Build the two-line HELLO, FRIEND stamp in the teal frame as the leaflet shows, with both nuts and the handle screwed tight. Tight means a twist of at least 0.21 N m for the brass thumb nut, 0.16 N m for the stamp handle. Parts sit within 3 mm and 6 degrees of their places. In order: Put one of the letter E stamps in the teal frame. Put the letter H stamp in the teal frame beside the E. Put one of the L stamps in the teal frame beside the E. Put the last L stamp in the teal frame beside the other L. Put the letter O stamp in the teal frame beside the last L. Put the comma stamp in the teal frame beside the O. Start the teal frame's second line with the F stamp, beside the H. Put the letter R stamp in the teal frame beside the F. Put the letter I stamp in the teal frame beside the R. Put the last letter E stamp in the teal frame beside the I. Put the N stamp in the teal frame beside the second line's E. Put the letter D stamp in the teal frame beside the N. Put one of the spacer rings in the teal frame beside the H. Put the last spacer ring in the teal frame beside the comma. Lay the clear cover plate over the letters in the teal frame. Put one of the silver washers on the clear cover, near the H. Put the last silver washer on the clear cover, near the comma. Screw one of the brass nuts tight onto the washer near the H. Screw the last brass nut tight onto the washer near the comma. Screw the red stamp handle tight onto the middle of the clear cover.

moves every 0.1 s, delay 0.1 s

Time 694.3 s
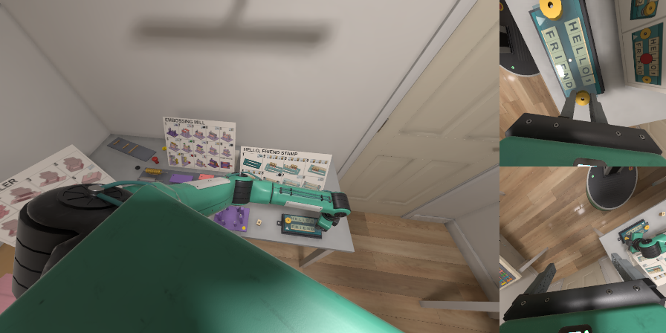C552 R634586256500600499413500549110e652569173 L582695314500600500561500579025e490625322 E529552

L500498498500541500500e506486510
L500498498500541500500
L500498498499541500500
L500498498499540500500
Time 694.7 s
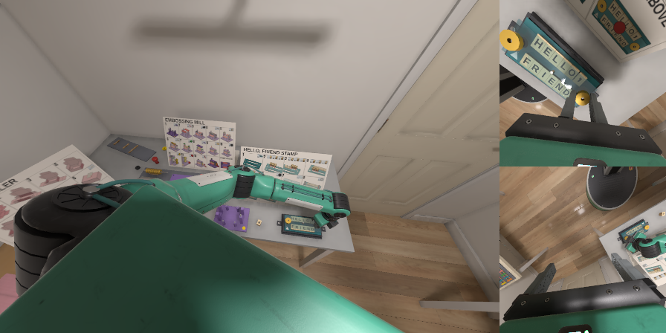C552 R634587256500600499413500549110e652569173 L582696314500600501594500534025e492620326 E529552

L500498498500533500500
L499498499500524500500
L499498499500513500500
L499498499500505500500
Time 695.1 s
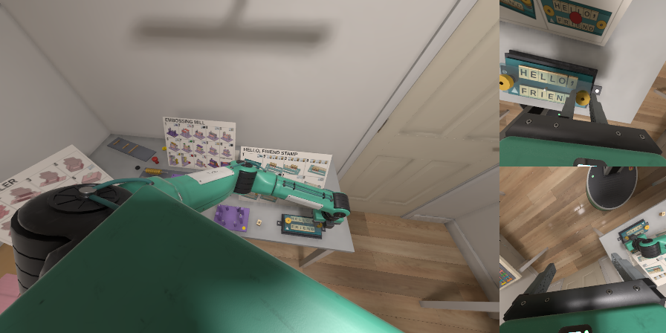C552 R634587256500600499413500549110e652569173 L582696314500600500599500487025e493617329 E529552

hold
hold
L499499499500510500500
L499499499500523500500
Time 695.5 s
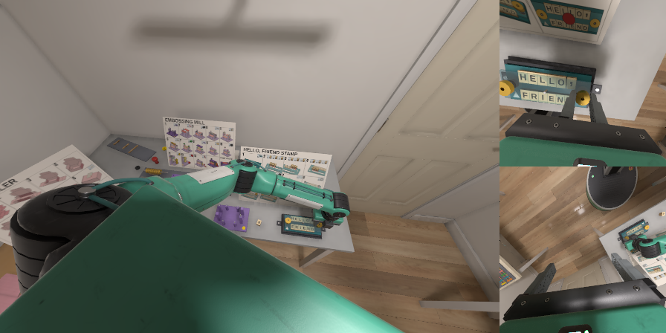C552 R634587256500600499413500549110e652569173 L582696314500600500598500482025e493617329 E529552

L499499498500537500500
L499499498499547500500
L499498498499552500500e507486507
L499498498500551500500e507486507
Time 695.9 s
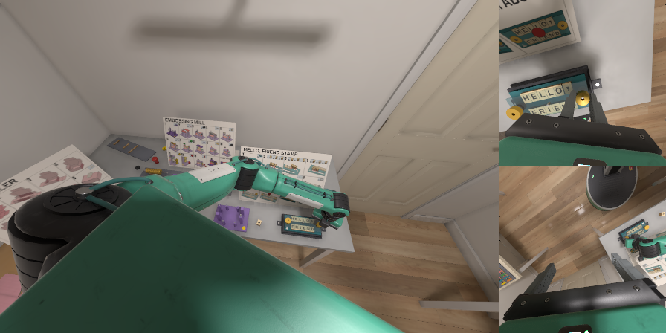C552 R634587256500600499413500549110e652569173 L582696314500600500579500438025e494614331 E529552

L499498499500543499500e506489504
L500498499500532500500e505492502
L500498499500517500500
hold
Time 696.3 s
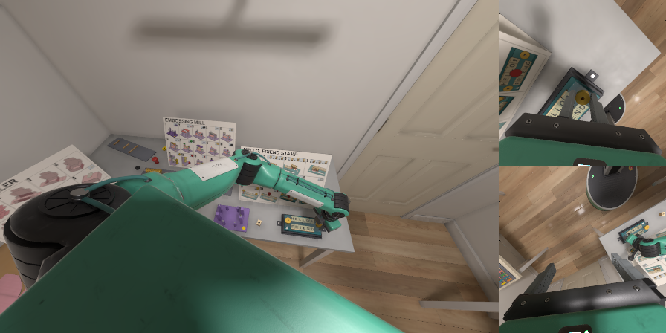C552 R634587256500600499413500549110e652569173 L582696314500600500529500404027e496609333 E529552

hold
hold
L499498499499500499514
L499498499499500499509
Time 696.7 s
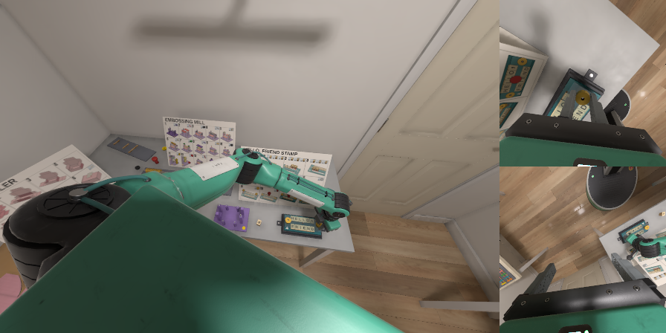C552 R634586256500600499413500549110e652569173 L582695314500600500524500403026e497608333 E529552

hold
hold
L499499500500494500500
L499499500500484500500
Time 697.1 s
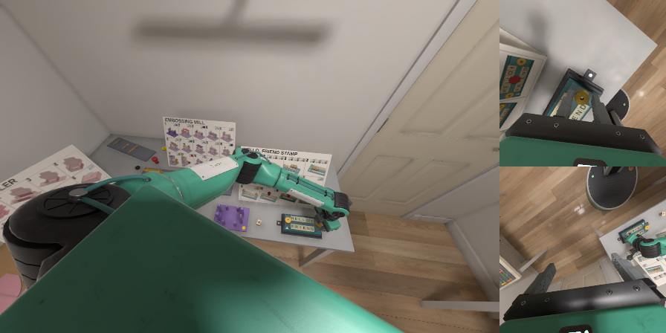C552 R634586256500600499413500549110e652569174 L582695314500600499525499403035e496608334 E529552

L499499500500471500500
L498500500501458500500
L498500499500451500500
L498499500500449500500
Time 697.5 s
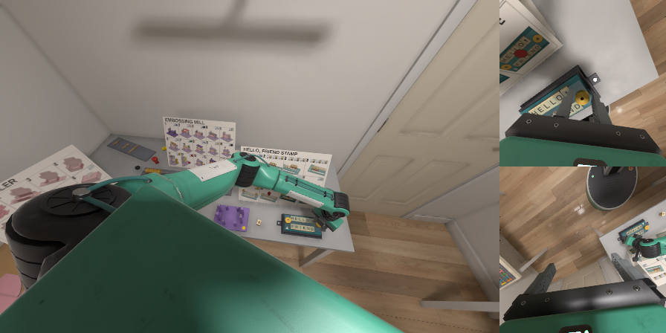C552 R634586256500600499413500549110e652569173 L582695314500600500567500426035e495611332 E529552

L498499500500448500500
L499499500501448500500e499509492
L499499499501448500500
L499499499500448500500
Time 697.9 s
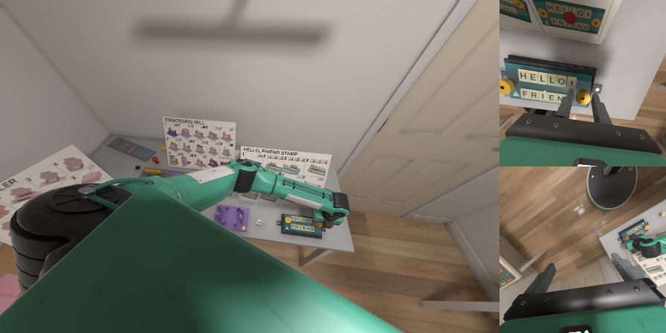C552 R634586256500600499413500549110e652570173 L582695314500600500600500492035e493617329 E529552

L498500499500449500500
L499499500500449500500
L499499499500448500500
L499500498500448500500
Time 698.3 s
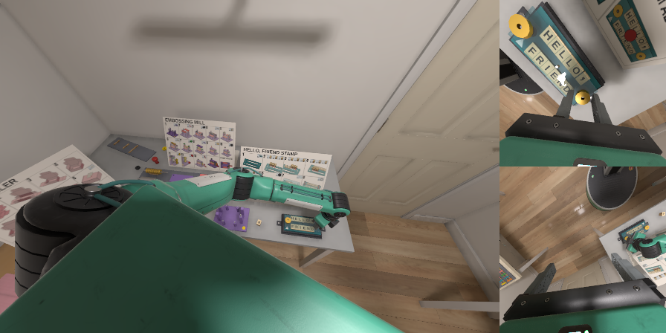C552 R634587256500600499413500549110e652569173 L582695314500600500577500563035e491622325 E529552

L499499499500448500500
L499499500500448500500e500510488
L498499500501448500500
L499499500501449500500
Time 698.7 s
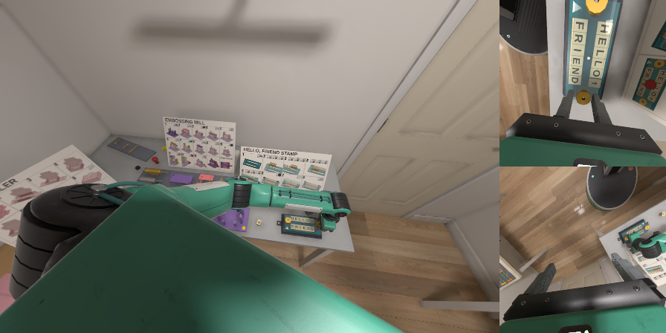C552 R634587256500600499413500549110e652569174 L582695314500600500512500599035e490628320 E529552

L499499500500449500500
L499500500500448500500
L499500499500448500500
L499499499501448500500
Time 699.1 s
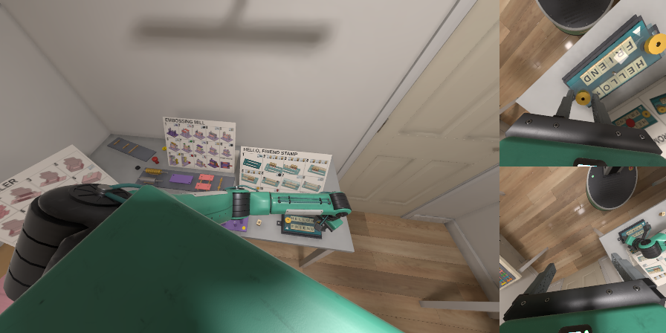C552 R634587256500600499413500549110e652569174 L582696314499600500440500580035e489633312 E529552

L499499500501448500500e503509482
L499499499500449500500e504508482
L498499500500454500500e503507483
L499499500501464500500
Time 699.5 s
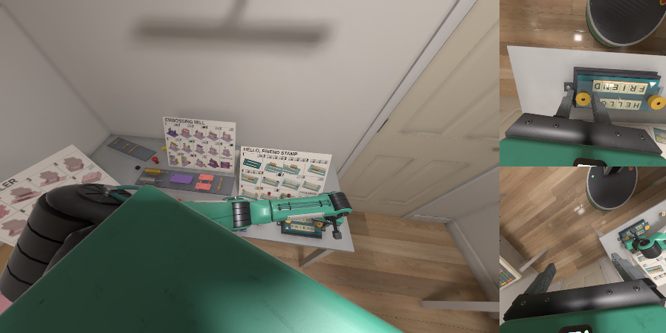C552 R634586256500600499413500549110e652569174 L582695314499600499401499517035e489638304 E529552

L499499500501477500500
hold
hold
hold
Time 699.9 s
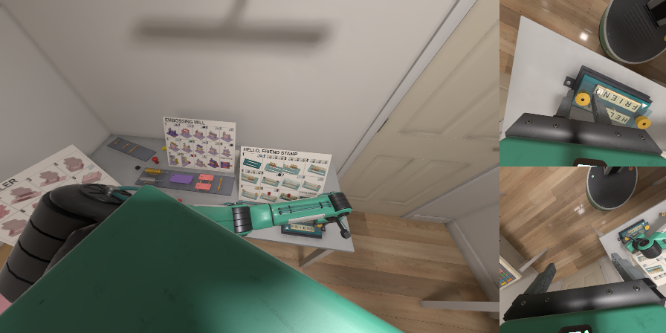C552 R634586256500600499413500549110e652570174 L582696314499600500401499489035e490640300 E529552

L499499500500500499500
hold
L499499499500500500500
hold
hold
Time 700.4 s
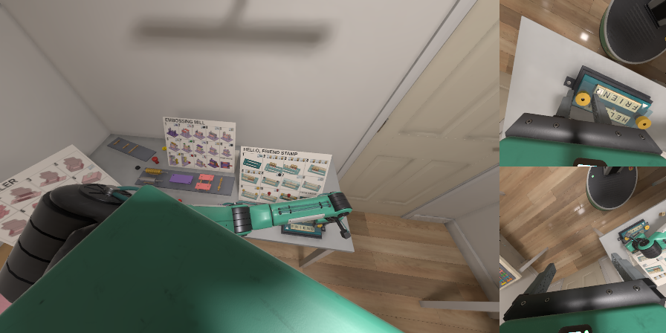C552 R634586256500600499413500549110e652570174 L582696314499600500401499489035e490640300 E529552

L498499500500495500500
L498499500500492500465
L499499499500494500500
hold
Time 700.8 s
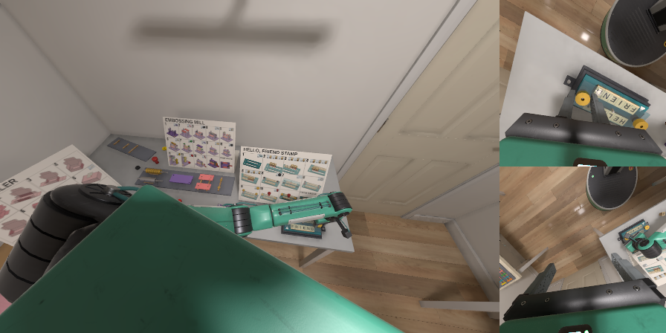C552 R634586256500600499413500549110e652570174 L582696314499600499402499482026e490640299 E529552

hold
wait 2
L499499499500506499500
L498499499500515499500
L498499499500525500500
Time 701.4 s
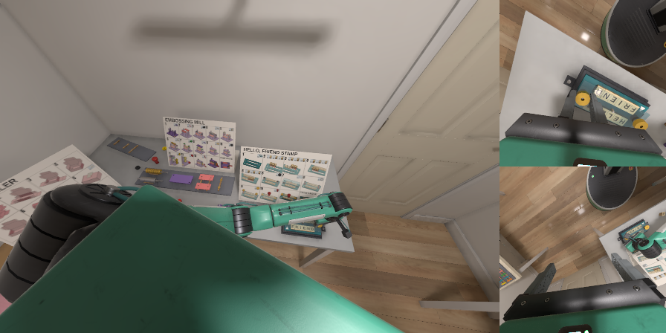C552 R634586256500600499413500549110e652569174 L582696314500600500401499485026e490640299 E529552

L498499500500530500500
L498499501500529500500
L499499501500522500500
L499499500500512500500
